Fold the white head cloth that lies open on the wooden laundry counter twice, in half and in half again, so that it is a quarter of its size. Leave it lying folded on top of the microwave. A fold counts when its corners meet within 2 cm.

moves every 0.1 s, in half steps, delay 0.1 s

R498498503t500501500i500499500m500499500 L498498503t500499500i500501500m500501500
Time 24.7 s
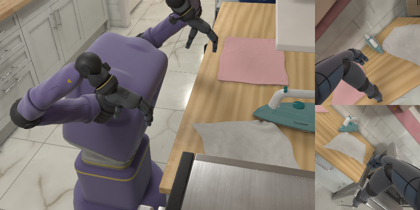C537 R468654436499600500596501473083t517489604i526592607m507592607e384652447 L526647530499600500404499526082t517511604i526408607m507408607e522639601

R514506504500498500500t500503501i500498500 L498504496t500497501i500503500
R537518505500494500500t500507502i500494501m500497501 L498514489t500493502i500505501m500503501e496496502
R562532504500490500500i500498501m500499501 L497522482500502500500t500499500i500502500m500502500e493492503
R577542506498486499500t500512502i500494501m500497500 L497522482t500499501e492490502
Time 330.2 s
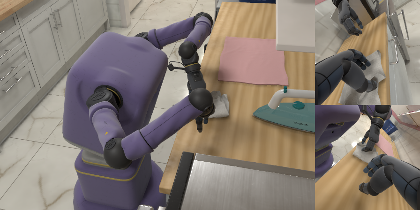C537 R522690466499600499533501594030t516518606i526563607m507563607e454676425 L520700517500600500464500593042t516489605i526431606m507431606e536658610

hold
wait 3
R500498504
L500496504
hold
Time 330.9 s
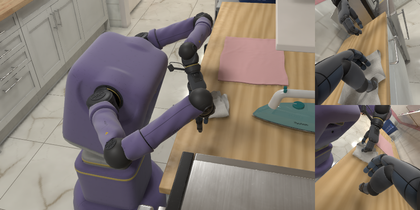C537 R522690467499600499533501594030t516518606i526563607m507563607e454676425 L520701516501600500464500593042t516489605i526431606m507431606e536658610

hold
hold
L498498496
L496500491
L495506492
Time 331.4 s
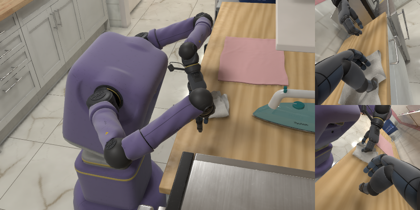C537 R522690467499600499533501594030t516518606i526563607m507563607e455676425 L520701515501600500464500593042t516489605i526431606m507431606e536658609

L496510495
L497508501
L499506502
hold
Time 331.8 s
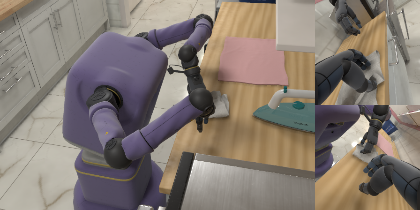C537 R522690467499600499533501594030t516518606i526563607m507563607e455676425 L519703515501600500464500593042t516489605i526431606m507431606e536659608

hold
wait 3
L498500503
L498502503
L499504502
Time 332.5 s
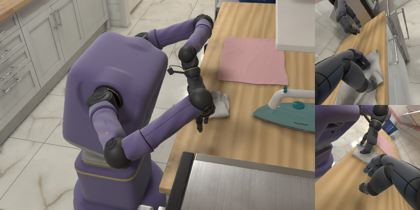C537 R522690467499600499533501594030t516518606i526563607m507563607e454676425 L519704515501600500464500593042t516489605i526431606m507431606e536660608

L499504502
L498506503
hold
L498506503
L498508503
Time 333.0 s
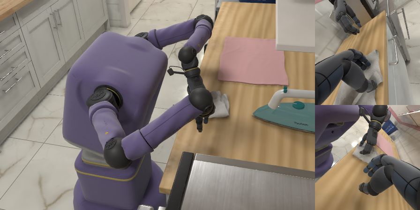C537 R522690467499600499533501594030t516518606i526563607m507563607e455676425 L519704514501600499464501593042t516489606i526431607m507431607e536660608

hold
Li500499501m500499501
Lt501501501
hold
hold
Lt501501500
L498508503500500500500
hold
hold
L498510503
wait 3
Lt501501500i500499500m500499500
L499510502500500500500t501507500i500493500m500493500
L501508498t501508500i500492500m500492500
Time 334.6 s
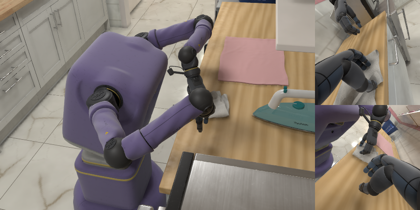C537 R522690467499600499533501594030t516518606i526563607m507563607e455676425 L519704514501600499464502593043t517489606i526431607m507431607e537660608

L502508494t501509500i500492500m500492500
Lt501508500i500494500m500494500
Lt501507500i500495500m500495500
hold
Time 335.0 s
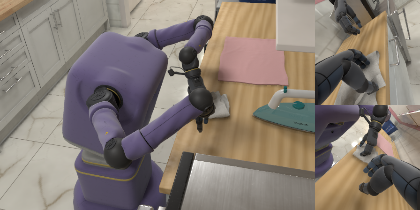C537 R522690467499600499533501594030t516518606i526563607m507563607e455676425 L520704513501600499464502593056t517495606i526423607m507423607e536660607

Lt501505499m500499500
Lt500498500i500502500m500501500
Lt500491500i500507500m500504500
Lt501483500i500512499m500507500
Lt501482499i500512499m500507500
Lt501487499m500505500
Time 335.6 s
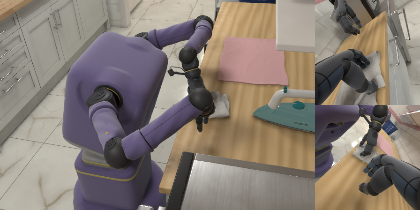C537 R522690467499600499533501594030t516518606i526563607m507563607e455676425 L520704513501600499464501593046t516490606i526428606m507428606e536660607

Li500507499m500503500
Lm500503500
Lt500499500i500504500
hold
hold
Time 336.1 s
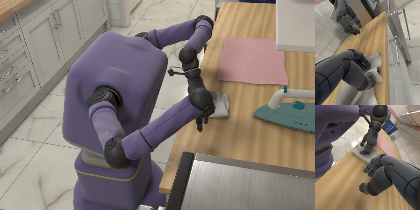C537 R522690467499600499533501594030t516518606i526563607m507563607e455676425 L520704513501600498464502593031t517482605i526435606m507435606e536660607

hold
Lt500501500
Li500501500
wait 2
L503508495t500502501i500499501m500499501
L505508489t500509501i500493501m500492501
L504508490t500516501i500483501m500483501
Lt500519500i500480500m500480500
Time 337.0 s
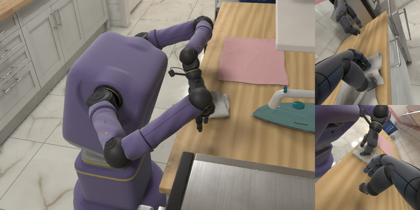C537 R522690467499600499533501594030t516518606i526563607m507563607e455676425 L521704511501600498464502593040t517488606i526432607m507432607e536661606

L499498502t500518499i500483499m500484499
L497484505t500516498i500488499
L498466503t500511498i500495500m500497500
L498454503t500502499i500499500
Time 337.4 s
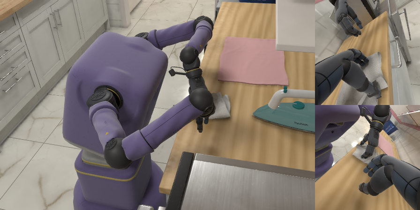C537 R522690467499600499533501594030t516518606i526563607m507563607e455676425 L521702511501600499464501593079t517508605i526413606m507413606e536660605

L499460502t500497500i500501500
L499472502t500495501
Li500501500m500501500
hold
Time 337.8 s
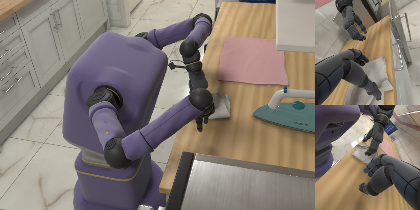C537 R522690467499600499533501594030t516518606i526563607m507563607e455676425 L521695511501600499464501593077t517506605i526413606m507413606e535657605

hold
R489500524500500504500 L497492527t500499501i500502500m500502500
R479502548500500507500 L496486552t500495502i500505501m500503501
R476500560501500510500 L493486571500498496500t500500501i500502500m500501500
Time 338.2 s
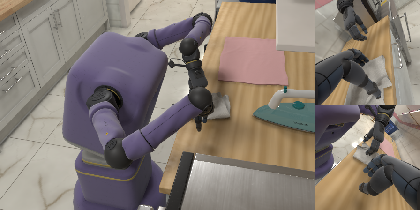C537 R520690471496600499533502594030t516518606i526563607m507563607e455676425 L521694516501600499464501593073t517504606i526415607m507415607e536657610

R476502560500500512500 L489490581504494493500t500496501i500504501m500502501e497482564
R473504561500500512500 L490496583506492490500t500503499i500498500m500498500
R473504561500502512500 L490500586508490488500
R477504559499502509500 L490502583508490488500t500503499
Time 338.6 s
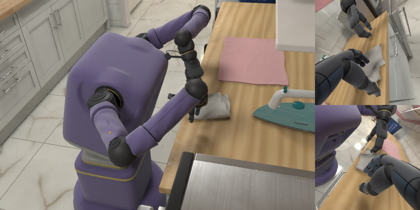C537 R515691483489599499533504594030t516518606i526563607m507563607e457676426 L519693532507600502460501591071t517503606i526416607m507416607e535654621

R481510556500500507500 L490506579508490488500
R487518551e516496508 L492512561506490490500
R492524542 L494518543504494493500
R496528533500500500500 L497522524
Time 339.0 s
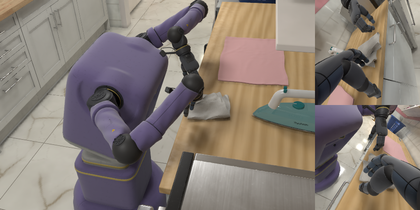C537 R512695494484599499534506594030t516518606i526563607m507563607e461675427 L518695547515599507453501588075t516505606i526414607m507414607e533651632

R498530525 L498524511503498499500
R499526513 L498514503
R497522505 L496504502
R498512503
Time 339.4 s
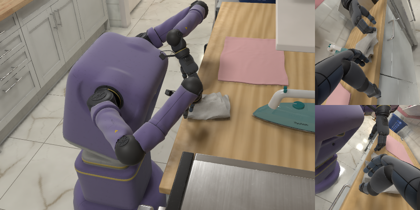C537 R511701498484599499534506594030t516518606i526563607m507563607e463677428 L518700549516598509452500588075t516505606i526414607m507414607e533653634

hold
R499498502
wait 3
R498498499 L497498501
L498498499
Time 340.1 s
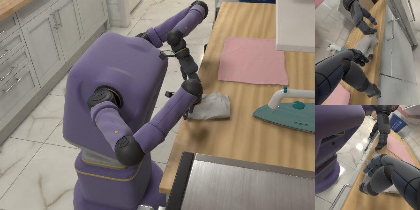C537 R511702498484599499534506594030t516518606i526563607m507563607e462678427 L518700549516598509452500588075t516505606i526414607m507414607e533653634

hold
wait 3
R499500502
R499502502
hold
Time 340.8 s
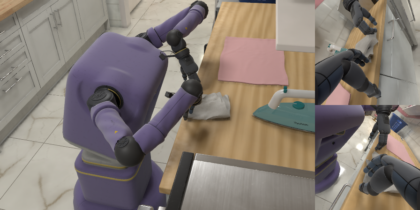C537 R511703498484599500534506594030t516518606i526563607m507563607e462678427 L518700549516598509452500588075t516505606i526414607m507414607e533653633

R497500501
R497502501
hold
R498500503
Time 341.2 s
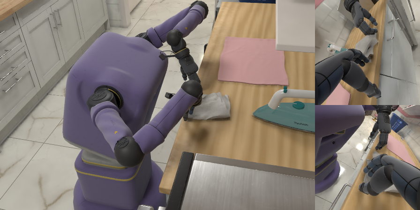C537 R511704498484599499534506594030t516518606i526563607m507563607e462678427 L518700549516598509452500588075t516505606i526414607m507414607e533653634

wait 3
R499500502
hold
R497502501
hold
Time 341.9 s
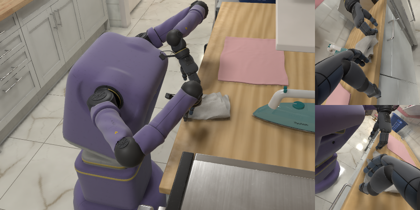C537 R511704498484599500534506594030t516518606i526563607m507563607e462678427 L518700549516598509452500588075t516505606i526414607m507414607e533653634

hold
R499502502
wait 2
L497500501
L500508500497500505500
L500518500495500508500
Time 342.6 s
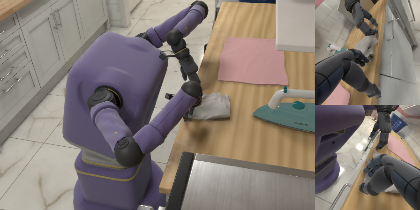C537 R511704498485599500534505594030t516518606i526563607m507563607e462679427 L517700549515598509452500588075t516505606i526414607m507414607e534654634

L502516501
Rm500501500
hold
R497502501
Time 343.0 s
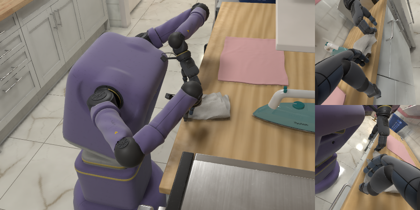C537 R511704498485599500534505594030t516518606i526563606m507563606e462679427 L518703549512599507452500588075t516505606i526414607m507414607e535656634

L497500501
hold
L499500502
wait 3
L497498501
L497500501
L499502502
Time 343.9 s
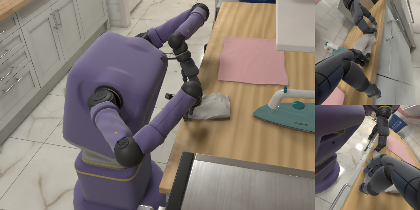C537 R511704499485599500534505594030t516518606i526563606m507563606e462679427 L518704549512599507452500588075t516505606i526414607m507414607e535656634

Rm500502500 L499504502
L497504501
hold
hold
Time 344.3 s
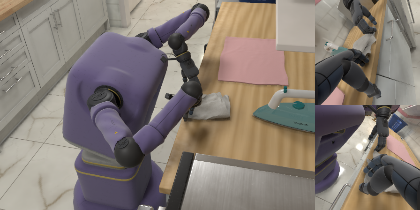C537 R511704498485599500534505594030t516518606i526563606m507563606e462679427 L518704549512599506452501588075t516505606i526414607m507414607e535657634

hold
L497502501
L497502498
L495502492
L493502488i500500499
L494502487
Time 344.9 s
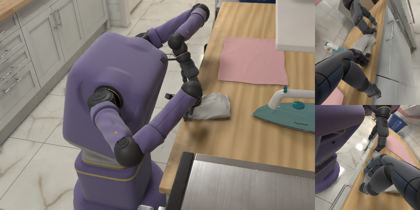C537 R511704498485599500534505594030t516518606i526563606m507563606e462679427 L518704548512599506452501588075t516505606i526414607m507414607e535657633

L494502487
L495502492
Rm500502501 L497502498
hold
